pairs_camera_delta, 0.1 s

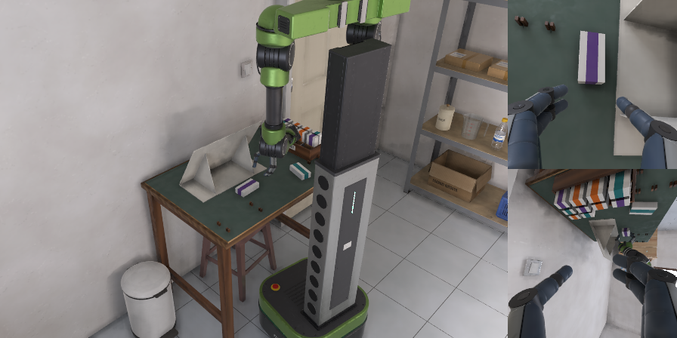R 416 -421 2481, -84 54 4, 40 67 -62, 57, tips 0 -38 146, 12 37 147, -12 37 147. L 35 1 2314, -41 88 26, -69 -48 55, 69, tips 0 44 146, 12 -42 147, -12 -42 146. Base. Camera 2168, 0 -83 -55

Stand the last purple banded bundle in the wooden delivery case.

R: position x=+0 y=+0 z=+0 grip=-1 thumb thumb_x=+0 thumb_y=+0 thumb_z=+0 index index_x=+0 index_y=+0 index_z=+0 middle middle_x=+0 middle_y=+0 middle_z=+0 | L: position x=-29 y=+20 z=-19 rotation rx=-13.4 ry=-7.0 rz=+3.5 grip=+1 thumb thumb_x=+0 thumb_y=+0 thumb_z=+0 index index_x=+0 index_y=+0 index_z=+0 middle middle_x=+0 middle_y=+0 middle_z=+0 | base forward=+0 left=+0 turn_left=+0.0
